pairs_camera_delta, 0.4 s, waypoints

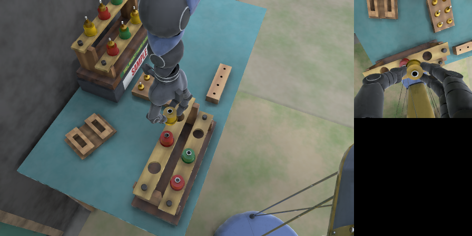R -24 -15 770, 0 49 87, 72 -61 34, 28, tips 0 -24 176, 15 27 178, -15 26 178. Base. Camera 944, 2 -50 -86

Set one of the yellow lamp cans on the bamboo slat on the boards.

position x=-41 y=+108 z=-42 rotation rx=+0.4 ry=-7.2 rz=-12.8 grip=-14 thumb thumb_x=+0 thumb_y=+22 thumb_z=-9 index index_x=+0 index_y=-19 index_z=-6 middle middle_x=+0 middle_y=-19 middle_z=-6 | base forward=+0 left=+0 turn_left=+0.0
